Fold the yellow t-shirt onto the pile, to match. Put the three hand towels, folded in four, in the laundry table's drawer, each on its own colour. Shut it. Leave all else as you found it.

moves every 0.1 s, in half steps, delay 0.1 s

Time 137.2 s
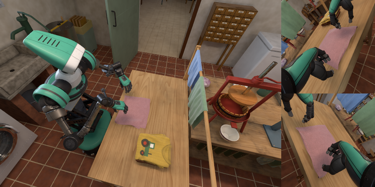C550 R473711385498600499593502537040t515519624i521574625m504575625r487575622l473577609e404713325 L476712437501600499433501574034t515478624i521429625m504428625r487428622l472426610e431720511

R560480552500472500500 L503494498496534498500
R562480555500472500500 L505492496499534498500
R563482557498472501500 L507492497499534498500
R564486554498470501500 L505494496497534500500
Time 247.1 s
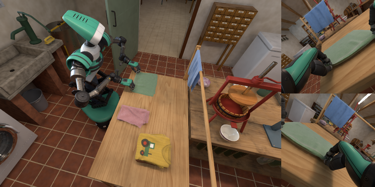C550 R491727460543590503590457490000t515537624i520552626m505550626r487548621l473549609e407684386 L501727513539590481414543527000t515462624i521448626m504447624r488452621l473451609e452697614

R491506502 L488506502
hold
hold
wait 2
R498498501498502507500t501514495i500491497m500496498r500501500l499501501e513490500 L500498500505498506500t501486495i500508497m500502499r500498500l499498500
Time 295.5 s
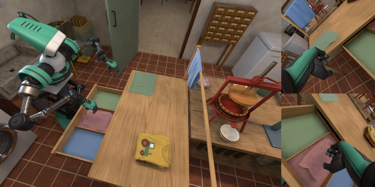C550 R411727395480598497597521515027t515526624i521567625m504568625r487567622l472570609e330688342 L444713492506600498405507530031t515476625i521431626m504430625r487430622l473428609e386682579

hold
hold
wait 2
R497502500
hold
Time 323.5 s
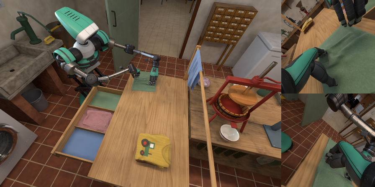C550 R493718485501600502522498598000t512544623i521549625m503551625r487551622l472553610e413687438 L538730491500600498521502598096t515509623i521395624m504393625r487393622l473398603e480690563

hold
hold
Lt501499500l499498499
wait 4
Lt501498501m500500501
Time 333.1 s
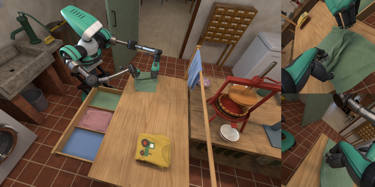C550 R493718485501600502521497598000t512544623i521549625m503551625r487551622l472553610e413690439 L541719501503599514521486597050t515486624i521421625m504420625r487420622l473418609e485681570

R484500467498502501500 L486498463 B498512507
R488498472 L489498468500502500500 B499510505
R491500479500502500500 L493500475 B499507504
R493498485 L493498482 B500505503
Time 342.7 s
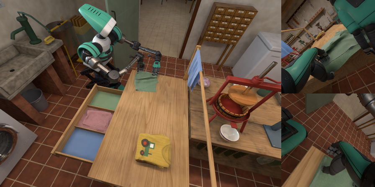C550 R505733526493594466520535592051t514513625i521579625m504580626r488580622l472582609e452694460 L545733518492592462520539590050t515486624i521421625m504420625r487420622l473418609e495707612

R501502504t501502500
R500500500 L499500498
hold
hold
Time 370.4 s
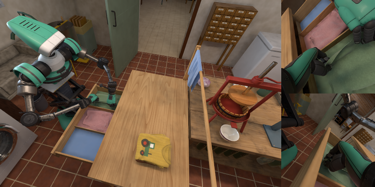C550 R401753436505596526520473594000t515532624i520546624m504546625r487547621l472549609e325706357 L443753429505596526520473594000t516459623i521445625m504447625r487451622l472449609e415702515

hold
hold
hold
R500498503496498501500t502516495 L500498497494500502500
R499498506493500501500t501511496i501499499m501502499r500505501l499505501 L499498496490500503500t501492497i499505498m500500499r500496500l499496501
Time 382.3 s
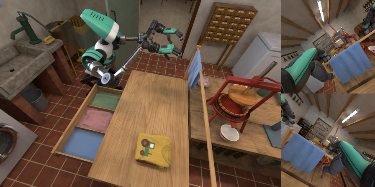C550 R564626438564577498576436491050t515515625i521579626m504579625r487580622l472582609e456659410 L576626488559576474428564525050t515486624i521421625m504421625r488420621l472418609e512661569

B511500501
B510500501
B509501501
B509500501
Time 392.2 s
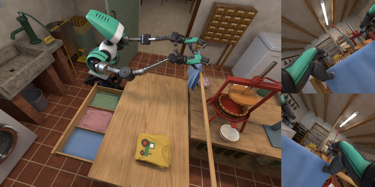C550 R612635431574567497566426493050t515514625i521579626m504579625r487580622l472582609e484658428 L621635479569567472437574521050t515486624i521421625m504421625r488420621l472418609e519657555

R502506499 L504508499
hold
R501502502 L502500499
L500500500
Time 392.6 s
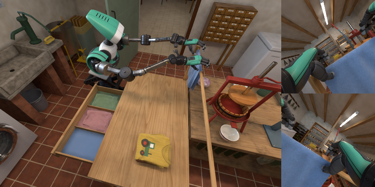C550 R612637431574567497566426493050t515514625i521579626m504579625r487580622l472582609e484659428 L622637479569567472436574521050t515486624i521421625m504421625r488420621l472418609e519658554

hold
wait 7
R497500500t500507500i500495500m500495500r500495500l500494500 Lt500495500i500505500m500505500r500505500l500506500
R497502500 L498500501
R496504501i500495500m500495500r500495500l500494500 L497502500t500495500i500505500m500505500r500505500l500506500
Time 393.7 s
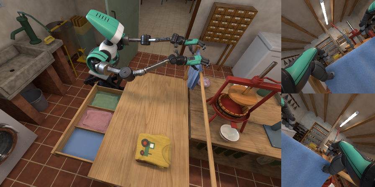C550 R612637431574567497566426493048t515515625i521578626m504579625r487579622l472581609e484659428 L622638479569567472436574521048t515485625i521422625m504421626r488421621l472419609e519658554

Rt500506499i500494500m500495500r500494500l500494500 Lt500496500i500505500m500505500r500505500l500506500
R498504501t500506499i500494500m500495500r500494500l500494500 L498504501t500496500i500505500m500505500r500505500l500506500
R496504501t500506500i500494500m500495500r500494500l500495500 Lt500496500i500505500m500505500r500505500l500505500
R496504501t500505500i500494500m500495500r500494500l500495500 L498504501t500495500i500505500m500505500r500505500l500505500
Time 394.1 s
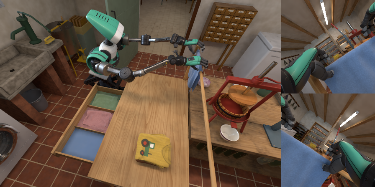C550 R612638431574567497567426493036t515520625i521571626m504572625r487571622l472572609e484660427 L622638479569567472436574521035t515479625i521429625m504429626r488428621l472428609e519658555

R496504501t500505500i500494500m500495500r500494500l500495500 L497504500t500495500i500505500m500505500r500505500l500505500
R496504501t500506500i500494500m500495500r500494500l500495500 L497504500t500495500i500505500m500506500r500505500l500505500
R496504501t500506500i500494500m500495500r500494500l500495500 L498504501t500494500i500505500m500506500r500505500l501505500
R498504501t500506500i500494500m500495500r500494500l500495500 Lt500494500i500505500m500506500r500505500l501505500
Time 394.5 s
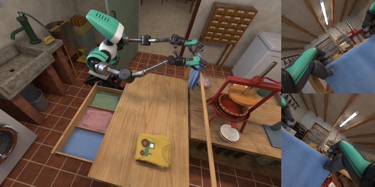C550 R611639431574567497566426493025t515525625i521563626m504565625r487564622l472566609e483661426 L621639479569567472436574521025t515475625i521435625m504435626r488434622l472434609e520659555

R498504501t500507500i500494500m500495500r500494500l500495500 L498502501t500494500i500505500m500506500r500505500l500505500
R498504501t500508499i500493499m500495500r500494500l500495500 Lt500493499i500505500m500506500r500505500l500505500
Rt500509499i500496499m500495500r500493499l500495500 L500502500t500491499i500506500m500507499r500505500l500505500
R500506500t500504499m500494500r500492499l500495500 Lt500495499i500508500m500503499r500505500l500505500
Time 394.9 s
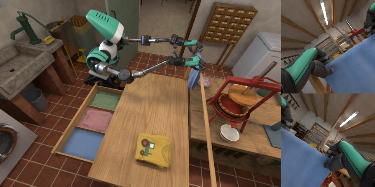C550 R610639431575566497566425493018t515528626i521561627m504561626r487559623l472560609e482662425 L621639479569567472437574521018t515472626i521439626m504439627r488440622l472440609e520660556

Rm500493499r501496498l501495500 Li500507499r500506500l500505500
Rt501510498i500493498m500497498r501495498 Lt500489497i500507497m501507497r500509499l500505500
Rt501514496i500491497m501496497r501493497 Lt501485496i499509496m501508497r500505498
Rt501514497r501495498l500499500 Lr501506498
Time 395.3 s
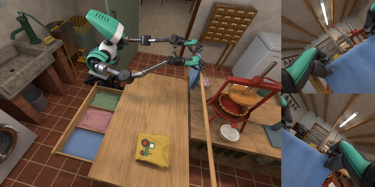C550 R610639431575566497566425493017t514528625i521560627m503560627r487559623l472554609e482662425 L621639479569566471437575521018t515473626i522440627m504440627r487442623l472445609e520660556

hold
Rm500495498 Lr501505498
hold
hold
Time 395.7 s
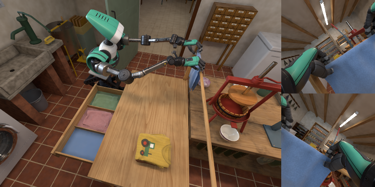C550 R610639431575566497566425493016t515529625i522561627m504560626r487559623l473553609e482662425 L621639479569566472437575521017t515473625i521440626m504441627r487442623l472447610e520660556

R500504500r500495498 L500504500
L497502500
R497502500 L496500501t500485497
R496500501 L493498501
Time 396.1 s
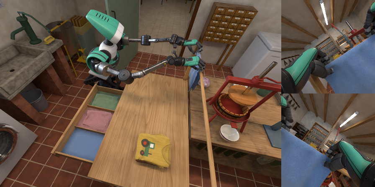C550 R610639431575566498566425493016t515529626i522560626m504560626r487559623l473553609e482662425 L621639479569566472437575521017t515473625i521440626m504440627r487442623l472447610e520660556

R494498502 L493498501
R493496501 L491496502i500508498
R493496501 L491496502
R494498499 L496498501
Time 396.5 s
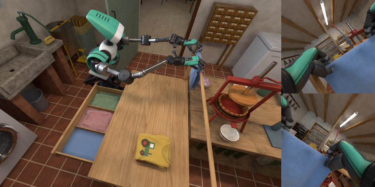C550 R609638432575566498566425493013t515531625i521559626m504560626r487558623l473553609e482662424 L620638479569566471437575521013t515469625i521442626m504441627r487443623l472448609e520660557

R497500500 L500502500l500501500
R498500501 L500500500
R497498500 L498498501
R496496501 L496496501i500503499
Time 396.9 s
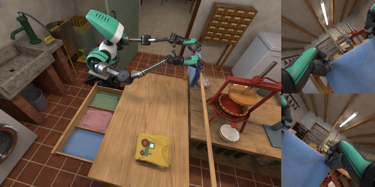C550 R608638432575567497566425493001t515539623i521554624m504557625r487555621l473553609e481662423 L619637479569567472437575521001t515461624i521446625m504445625r488447621l472449609e520660558

R496494501 L496496501t500496499
R494494502 L496496501
R493494501 L494494502i499503499
R493494501 L493494501m500502500l500501500
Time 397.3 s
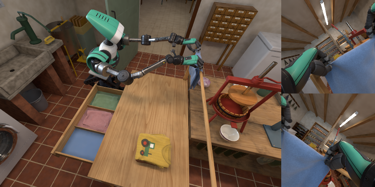C550 R607637432574567497567426493001t515539623i521554624m504556624r487554621l473553609e481662423 L618637480569567472436574521000t515461623i521446625m505447625r488447621l472449609e520660558

R494494502 L493494501
R494494502 L496494501
Lt500496499i500504499
L497498500
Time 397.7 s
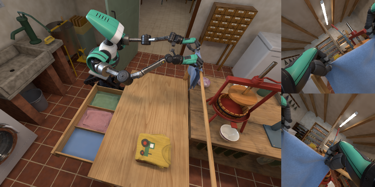C550 R606636432574567497566426493001t515539623i521554624m504556624r487554621l473553609e480662422 L617636480569567472436574521000t515461624i521446625m504447625r488447621l472450609e521660559

Lm500502499
Lt500495499l500501500
hold
hold
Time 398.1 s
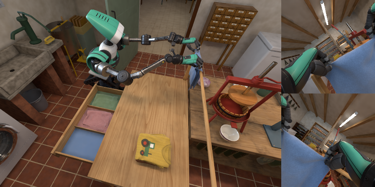C550 R606636432574567497566426493001t515539623i521554624m504556624r487554621l473553609e480662422 L617636480569567472436574521000t515461624i521447625m504447625r488447621l472450609e521660559

Li500505498m500503499
hold
hold
Li499505499
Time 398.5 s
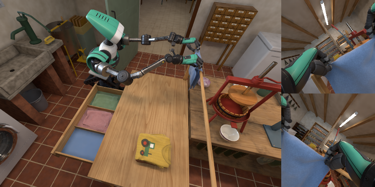C550 R606636432574567497566426493001t515539623i521554624m504556624r487554621l473553609e480662422 L617636480569567472436574521000t515461624i521447625m504448625r488447621l472451609e521660559

hold
Lt500494498
Lm500503499
Li500505498
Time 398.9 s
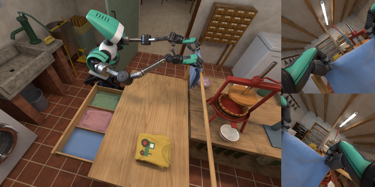C550 R606636432574567497566426493001t515539623i521554624m504556624r487554621l473553609e480662422 L617636480569567472436574521000t515461624i521447626m504448625r488447621l472451609e521660559

hold
hold
hold
hold
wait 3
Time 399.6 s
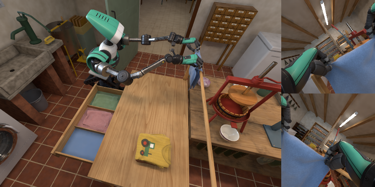C550 R606636432574567497566426493001t515539623i521554624m504556624r487554621l473553609e480662422 L617636480569567472436574521000t515461624i521447626m504448625r488447621l472451609e521660559

R498494497 L499496506
R495492494t501507498i499495499m500498500r500499500 L499492508t501489496i499507497m500504498r500501500
R495488494t501512495i499492498m500497499r501498499 L496488508t502484494i499510496m500505498
R494486499t501513495m500497499l500499500 L494484505r500501499
R493482501t501513495i500491497m500496499l500498500 L494482502t502484494r500501499e498484504
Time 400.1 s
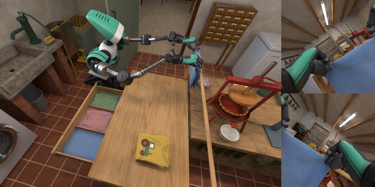C550 R606635431574567497566426493000t516539623i521553625m504555625r487554621l473553609e480662422 L617635481569567472436574521000t515461624i521447626m504449625r488447621l472451609e521660560

R493480501t501513495 L494480502
R493472501 L493474503
R491466502499500498500t501514495l500499500 L491468502i499511496
R490454503498500497500 L490456503500500497500
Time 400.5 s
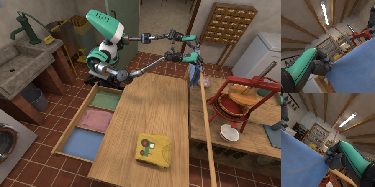C550 R604631431574567497566426493000t516540623i522553625m504554625r488552620l472551609e480660422 L615631481569567472436574521000t515460624i521447626m503449626r488448620l472451609e520657560

R487448503499500496500i499490497 L487448503499500496500m501505497
R485440504501500494500m500497498e499470506 L485438504498500494500
R485438504499500493500i498490496m500496498e499468506 L484436502499500493500
R485438504498500494500t501515495i498490496l500499500e495468507 L484434502499500493500
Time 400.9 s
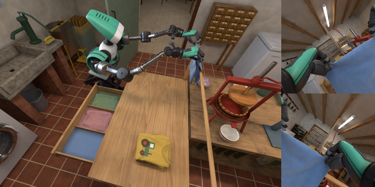C550 R602621432576565497564424493000t516540623i522553626m504554625r488552620l472550609e480655423 L613621482570565471438576520000t516460624i522447626m504449625r488448620l472451609e519652559

R483440504498500494500 L483438504498500494500
R480440503498500494500 L481440505498500494500
R477442503499500493500i499489496 L478440505499500493500
R474440506499500493500t501515494 L475440504499500493500
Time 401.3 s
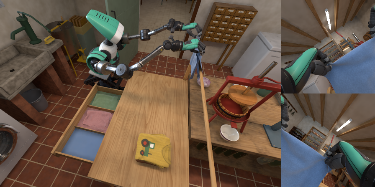C550 R599608433579561496561421494000t515540624i521554626m504553624r488552620l472550609e479649425 L610608482573561471442579520000t516460624i522447626m504449625r488448620l472451609e517646557

R471440505498502494500m501496499 L473440504498500494500
R471440508498500494500 L469442507498500494500
R471444508499500496500i500488495 L469446509498500494500
R471452508499500496500l500499500 L471452508499500496500
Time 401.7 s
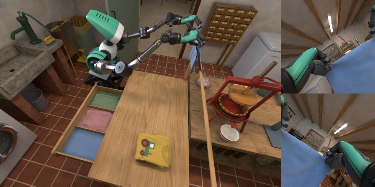C550 R594596434582558495557418495000t515540624i521554626m504553625r488552620l472550609e478645425 L605596483576558470445582519000t516460624i522447626m504449625r488448620l472451609e515641556

R469462509 L471462508e493478508
R468472508 L468470508e496484514
R466478509i498489496m500495498 L468478511e499492518
R469484512 L466484512
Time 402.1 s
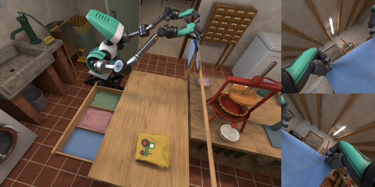C550 R588589435583556495556417495000t516540624i522553626m504554625r488552620l472549609e476641424 L600588485577556470447583519000t516460624i522447626m504449625r488448620l472451609e514637558

R467482516 L467484516
R467486516t501516494 L467486516
R468488515 L468488515
R473490511 L473490511
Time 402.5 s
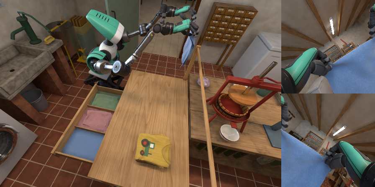C550 R581585438583556495556417495000t516540624i522553626m504553625r488552620l472549609e474641422 L592585488577556470447583519000t516460624i522447626m504449625r488448620l472451609e515637562

R479492509i498488496 L480494511
hold
R497498502i498488495 L497498502
Rt501517493i499488495m500496498
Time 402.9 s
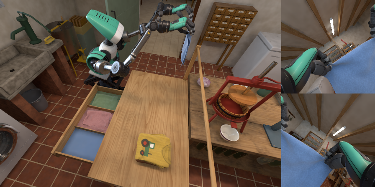C550 R577583440583556495556417495000t516539624i521553626m504552625r488552620l472549609e473641421 L588583490577556470447583519000t516460624i522447626m504449625r488448620l472451609e515637565

L497498500
hold
hold
Rm501495498 L500500500
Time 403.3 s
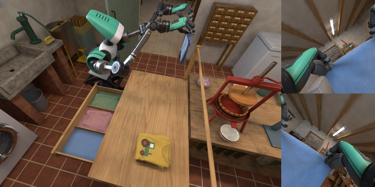C550 R577583440583556495556417495000t516540624i522553626m504552625r488552620l472549609e473641421 L588583490577556470447583519000t516460624i522447626m504449625r488448620l472451609e515637565

hold
hold
hold
hold
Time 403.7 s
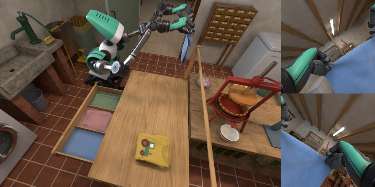C550 R577583440583556495556417495000t516540624i522553626m504552625r488552620l472549609e473641421 L588583490577556470447583519000t516460624i522447626m504449625r488448620l472451609e515637565

hold
hold
hold
hold
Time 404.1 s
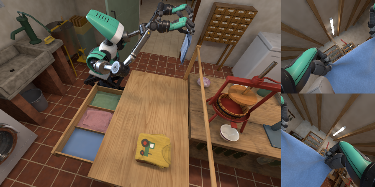C550 R577583440583556495556417495000t516540624i522553626m504552625r488552620l472549609e473641421 L588583490577556470447583519000t516460624i522447626m504449625r488448620l472451609e515637565

hold
hold
hold
hold
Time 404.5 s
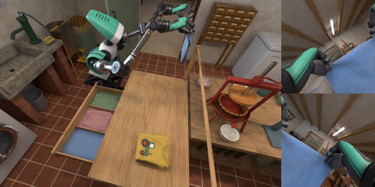C550 R577583440583556495556417495000t516540624i522553626m504552625r488552620l472549609e473641421 L588583490577556470447583519000t516460624i522447626m504449625r488448620l472451609e515637565

hold
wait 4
B499501499
B491504496
B478511491
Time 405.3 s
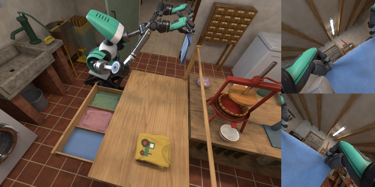C550 R577583440583556495556417495000t516540624i522553626m504552625r488552620l472549609e473641421 L588583490577556470447583519000t516460624i522447626m504449625r488448620l472451609e515637565

B465518486
B455524482
B450526480
B450527479
